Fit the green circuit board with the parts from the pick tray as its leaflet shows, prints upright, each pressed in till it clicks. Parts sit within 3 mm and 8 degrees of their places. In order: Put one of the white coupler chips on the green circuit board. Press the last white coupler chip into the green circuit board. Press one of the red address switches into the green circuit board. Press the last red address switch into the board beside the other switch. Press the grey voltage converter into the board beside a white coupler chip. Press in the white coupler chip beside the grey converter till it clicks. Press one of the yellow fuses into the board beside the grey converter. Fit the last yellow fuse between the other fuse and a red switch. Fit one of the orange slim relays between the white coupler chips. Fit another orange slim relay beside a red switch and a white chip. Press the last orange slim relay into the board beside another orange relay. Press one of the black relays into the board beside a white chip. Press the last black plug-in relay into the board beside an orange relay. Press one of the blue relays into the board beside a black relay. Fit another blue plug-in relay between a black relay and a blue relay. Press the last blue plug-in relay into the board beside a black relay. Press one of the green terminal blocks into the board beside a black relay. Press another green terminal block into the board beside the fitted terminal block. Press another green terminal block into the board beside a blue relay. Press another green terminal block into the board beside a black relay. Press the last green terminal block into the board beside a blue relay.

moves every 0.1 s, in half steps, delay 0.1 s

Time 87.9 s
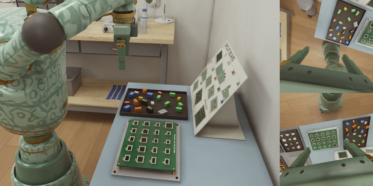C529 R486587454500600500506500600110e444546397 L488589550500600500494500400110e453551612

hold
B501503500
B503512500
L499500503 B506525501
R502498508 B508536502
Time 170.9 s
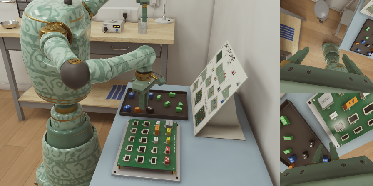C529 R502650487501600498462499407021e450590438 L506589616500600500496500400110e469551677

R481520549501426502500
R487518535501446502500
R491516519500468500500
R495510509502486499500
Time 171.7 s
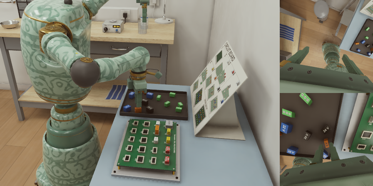C529 R497656499501600499522499403021e456590442 L506589616500600500496500400110e469551677

R507504501
R504510500
R502516499500502500500
R500522500
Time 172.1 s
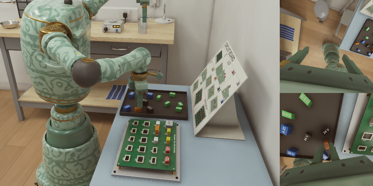C529 R498657499500600499522499403021e456591442 L506589616500600500496500400110e469551677

R500524500
R500518500
R498510501
hold
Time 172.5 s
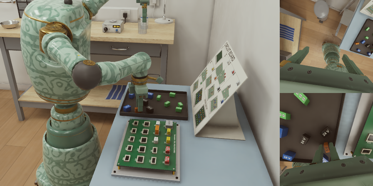C529 R498662499500600499521499402021e457593443 L506589616500600500496500400110e469551677

R500500500500500500479
hold
hold
hold
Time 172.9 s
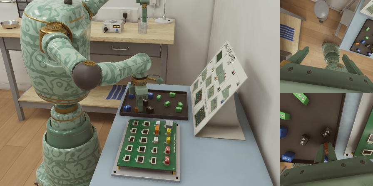C529 R498662499500600499521499402012e457593443 L506589616500600500496500400110e469551677

R497496499
R497476499
R499454498
R500436491500510500500
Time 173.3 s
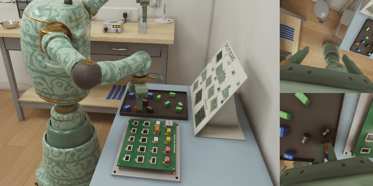C529 R498659499501600499521499402012e456593442 L506589616500600500496500400110e469551677

R503426479500524500500
R509438445500546500500
R515456414501562502500
R517474395501570502500
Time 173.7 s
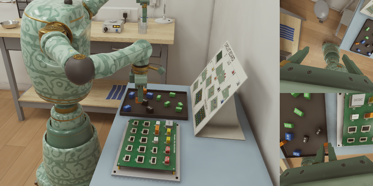C529 R500646491501600499497499400012e452587439 L506589616500600500496500400110e469551677

R520484391500572500500
R520492391497572499500
R520496391497572499500
R519502390497572499500
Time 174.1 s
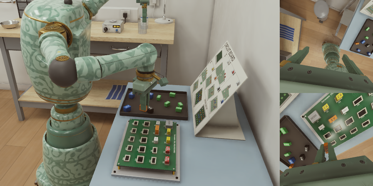C529 R504642467500600500447500415012e441586434 L506589616500600500496500400110e469551677

R519506390500572500500
R519508394500570500500
R520512396497570499500
R519516403497572499500e505500502
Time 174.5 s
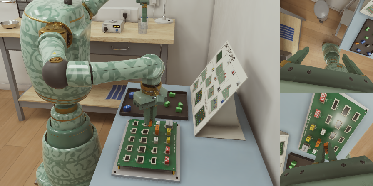C529 R508644444500600500411500455012e437587433 L506589616500600500496500400110e469551677

R515518418497570499500e508500503
R512520437497562499500
R510524456499552498500
R505522473499532498500
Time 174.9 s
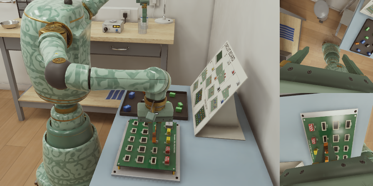C529 R510648428500600500400500502012e439587433 L506589616500600500496500400110e469551677

R501516488497514499500
R501510497498504501500
R500502500500502500500
hold
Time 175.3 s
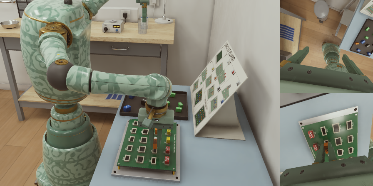C529 R511651425500600499401500513012e440589434 L506589616500600500496500400110e469551677

hold
R497508499
R499514498
R500514500
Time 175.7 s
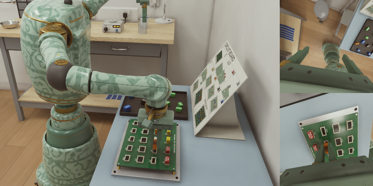C529 R511652425500600499401500513012e440589434 L506589616500600500496500400110e469551677

R499512503
R498508505
R497504504
R500504500
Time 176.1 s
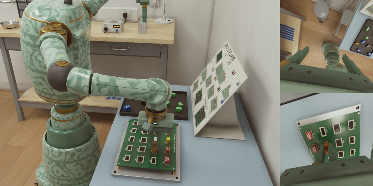C529 R511654425500600499401500513012e440590434 L506589616500600500496500400110e469551677

hold
R500506500
R500506500
R500514500
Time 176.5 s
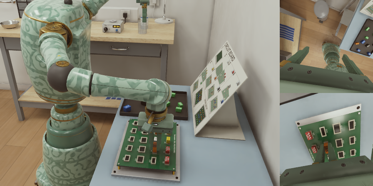C529 R511655425500600499401500513012e440590434 L506589616500600500496500400110e469551677

R500524500
hold
R500522500
R500516500
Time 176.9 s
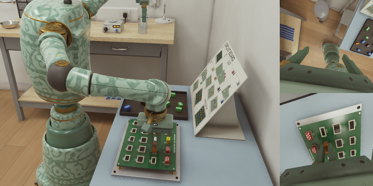C529 R511655425501600499401501513012e440590434 L505589616500600500496500400110e469551677

R500510500
R500504500
R500500500
R500498500
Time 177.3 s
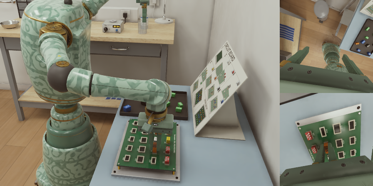C529 R511655425500600499401500513012e440590434 L506589616500600500496500400110e469551677

R500496500
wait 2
R500496500500500500510
R500496500500500500509
hold
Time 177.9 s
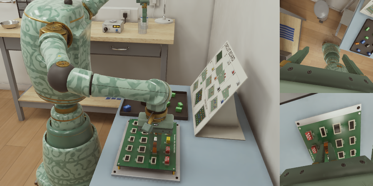C529 R511655425500600499401500513021e440590434 L506589616500600500496500400110e469551677

hold
R498492501
R498480501
R499470512500496500500
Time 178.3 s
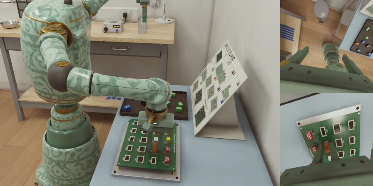C529 R511654425500600499401500513021e440590434 L506589616500600500496500400110e469551677

R497466532500492500500
R494468558500490500504
R492474583500490500500
R492482601500488500500
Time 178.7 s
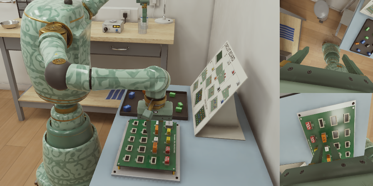C529 R510647434501600499400501507025e439588433 L506589616500600500496500400110e469551677

R493488612501488502500
R492494616501488502500
R491496617501488502500
R491498617501488502500e539498517
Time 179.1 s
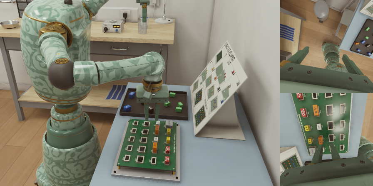C529 R509645458501600498400501499025e441588434 L506589616500600500496500400110e469551677

R490500620501488502500
R491502617500488500500
R491504617500488500500
R491506617501488502500
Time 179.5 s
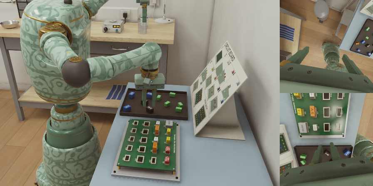C529 R508645483501600498401500490025e450589438 L506589616500600500496500400110e469551677

R492508619503488501500
R491508617502488499500
R492508614500488500500
R492512614501486502500
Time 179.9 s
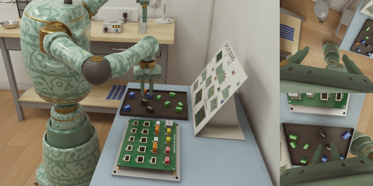C529 R506647508501600498402500481025e464592448 L506589616500600500496500400110e469551677

R492516616501486502500
R491518608500488500500
R491518595502488499500
R494518576502488499500
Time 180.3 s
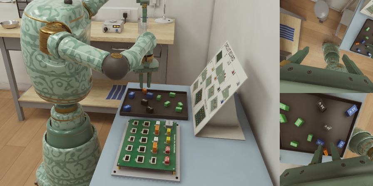C529 R505650532500600498404499472025e478595464 L506589616500600500496500400110e469551677

R496520557502490499500
R496520539502492499500
R498518523
R499512512
